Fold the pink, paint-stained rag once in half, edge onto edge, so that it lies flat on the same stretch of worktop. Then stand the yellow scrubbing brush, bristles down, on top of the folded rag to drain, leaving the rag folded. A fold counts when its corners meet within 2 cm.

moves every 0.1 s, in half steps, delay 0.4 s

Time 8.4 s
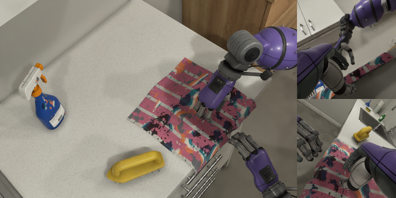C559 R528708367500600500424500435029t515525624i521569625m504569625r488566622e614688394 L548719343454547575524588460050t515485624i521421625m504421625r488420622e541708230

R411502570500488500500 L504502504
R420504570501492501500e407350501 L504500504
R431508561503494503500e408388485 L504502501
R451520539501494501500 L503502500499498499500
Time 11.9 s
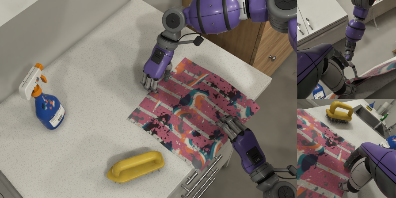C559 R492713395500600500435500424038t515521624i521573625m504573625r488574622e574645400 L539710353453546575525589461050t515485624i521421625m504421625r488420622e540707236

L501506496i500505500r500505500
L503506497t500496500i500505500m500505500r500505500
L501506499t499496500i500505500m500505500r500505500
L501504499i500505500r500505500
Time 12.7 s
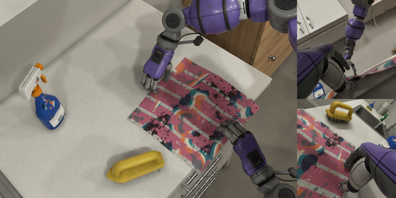C559 R492713395500600500435500424038t515521624i521573625m504573625r488574622e574645400 L540713352453547575526588461029t515476624i521433625m504433625r488432622e541708235

R500504500 Lt500496500i500505500m500505500r500505500
R500506500 Lt500495500i500506500m500505500r500505500
R500508500501500499500 Lt500495500i500506500m500505500r500505500
R500508500 Lt500495500i500506500m500505500r500505500
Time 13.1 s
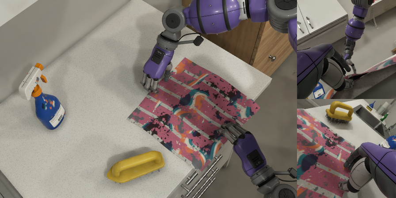C559 R492713395500600500435500424038t515521624i521573625m504573625r488574622e574645400 L540713352453547575526588461019t515472624i521439626m504438625r488438622e541708235

R500510500 Lt500495500i500506499m500505500r500505500
R500510500 Lt500495500i500506499m500505500r500505500
R500510500 Lt500495500i500505499m500505500r500506500
R501510501 Lt500494500m500505500
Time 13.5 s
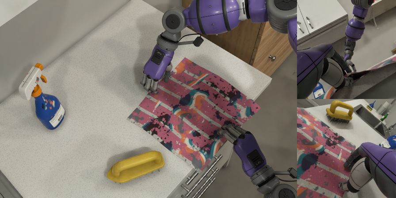C559 R492714395500600501435501424038t515521624i521573625m504573625r488574622e573645400 L540713352453547575526588461008t515467624i521445626m504444625r488444622e541708235

Lt500493500
Lt500494499m500501499
R501510501 Lt502478492i498512495m500506497
Rt500499500 Lt504464482i497521490m501511494
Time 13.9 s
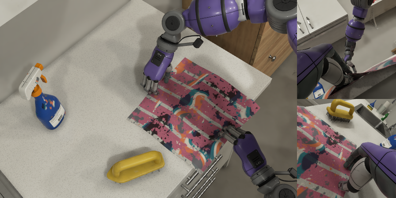C559 R492715395500600501435501424037t515521624i521573625m504573625r488574622e573645400 L540713352453547575526588461000t515463625i521450626m504450625r487450622e541708235

Rm500502501 Lt506456474i497526486m502514492
Ri501502501
hold
Rt500503501i500498501m500498501r500496500
Rt500505500i500495500m500496500r500495500
Ri500495500m500496500r500495500
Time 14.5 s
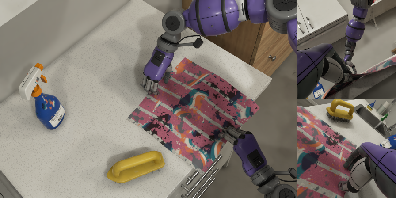C559 R492715395500600501435500424037t515520624i521572625m504572625r488574622e573646400 L540713352453547575526588461000t515461625i521452625m504453626r488453622e541708235

Rt500506500i500494500m500495500r500494500
Ri500494500m500496500r500495500
Rt500504500i500494500m500496500r500494500
Rt500505500i500494500m500495500r500494500
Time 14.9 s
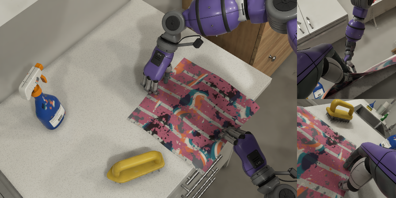C559 R492715395500600500435500424032t515523625i521570626m504570625r488570622e573646400 L540713351453547575526588461000t515460625i521451625m503453625r488453622e541708235

Rt500505500i500494500r500494500
Rt500505500i500494500m500496500r500494500
Rt500505500i500494500m500496500r500494500
R503510503t500506500i500494500m500496501r500494500
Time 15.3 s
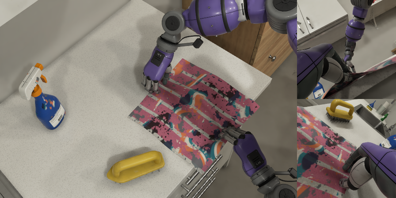C559 R492715395500600501435500424022t515527625i521564626m504565625r488564622e573646400 L540713351453547575526588461000t515460625i521451625m503453625r488453622e541708235

Rt500506500i500494500m500496501r500494500
Rt500506500i500494500m500495500r500494500
Rt500506500i500494499m500495500r500494500
Rt500506500i500494499m500495500r500495499
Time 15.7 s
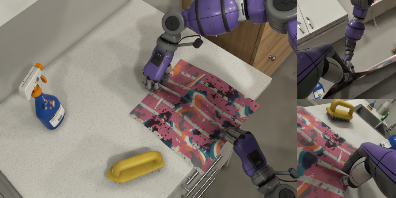C559 R492715395500600501435501424011t515533625i521557626m504560625r488556622e573645400 L540713351453547575526588461000t515460625i521451625m503453625r488453622e541708235

Rt500508499m500495500
Rt500503499m500495500
Rt500505498
R503510503t502522492i498487495m500495497
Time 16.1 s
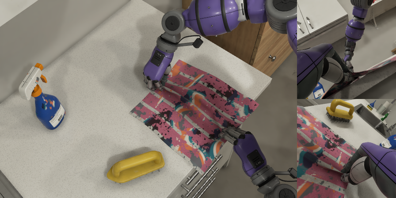C559 R492715395500600501435501424000t515538625i521552626m504553625r487549622e573645400 L540713352453547575526588461000t515460625i521451625m503453625r488453622e541708235

Rt504537482i497479490m501492494
Rt506545474i497474486m501490493
hold
hold
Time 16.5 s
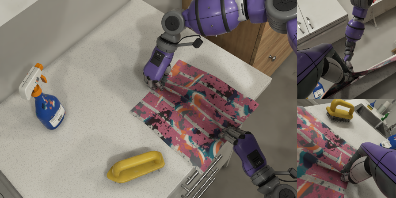C559 R492715395500600501435501424000t515538625i521551626m504549626r487547621e573645400 L540713351453547575526588461000t515460625i521451625m503453625r488453622e541708235

R503510500
hold
hold
hold
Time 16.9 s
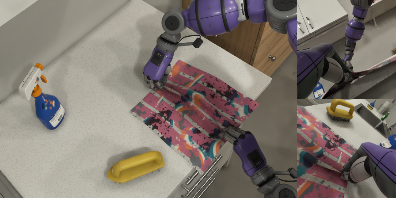C559 R492715395500600501435501424000t516540625i522551626m508551625r487547621e573645400 L540713352453547575526588461000t515460625i521451625m503453625r488453622e541708235

hold
hold
hold
R504510499
hold
hold
hold
R503508500
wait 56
R491494494 L490486496
R480478489 L479470490
R464454479 L463448483499500501500e467464482
R455438475497500500500 L456436479e460454478
R449426472 L450426476t506458475e459446473
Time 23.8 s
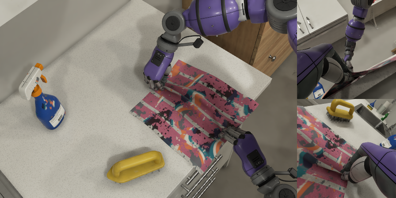C559 R492715395500600501435501424000t516540625i522551626m508551625r487547621e573645400 L540713352453547575526588461000t515460625i521451625m503453625r488453622e541708235

R447428471 L452430475e464448471
R446430469e456476473 L447428474e466444466
R443432469e452486472 L445430471e467442465
R442436471e447490468 L442432471e471442461
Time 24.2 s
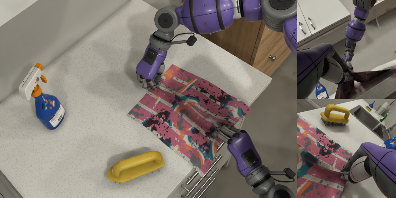C559 R486707392501600500435501424000t516540625i522551626m508551625r487547621e568641398 L534704349453547575525588460000t515459625i521450625m503453625r488453622e536702232

R440438472e445492465 L443438472e477444461
R449448475e450494465 L449448475e483452466
R457460478e456496468 L457458478e488460472
R469470483e467498473 L470470485
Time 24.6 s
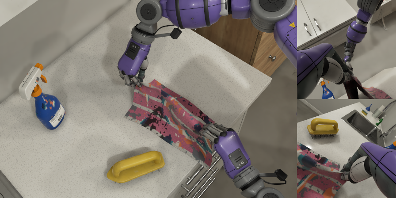C559 R475693385501600500435500424000t515540625i522551626m508551625r487547621e559636392 L523689343453547574525588460000t514459625i521450625m503453625r488453622e529691225

R479478490e476502482 L477476489
R489490497e486502489
L496496499
hold
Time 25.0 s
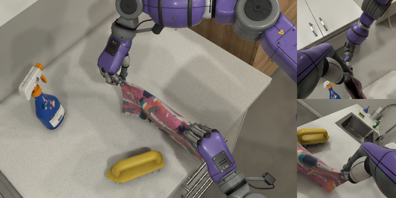C559 R464682380501600500435500424000t515540625i522551626m508551625r487547621e548635385 L513678338453547575525588460000t514459624i521451625m503453626r488453622e525681218

hold
R500500500
hold
hold
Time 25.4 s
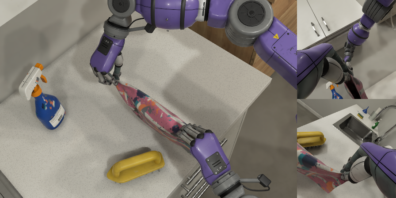C559 R461679379501600500435500424000t515540625i522551626m508551625r487547621e545635382 L510675336453547575525588460000t514459624i521451625m503453626r488453622e524678216

hold
hold
hold
hold
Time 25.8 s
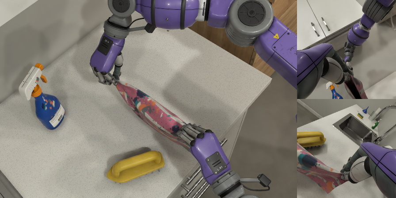C559 R461679379501600500435500424000t515540625i522551626m508551625r487547621e545635382 L510675336453547575525588460000t514459625i521451625m503453626r488453622e524678216

hold
hold
hold
hold
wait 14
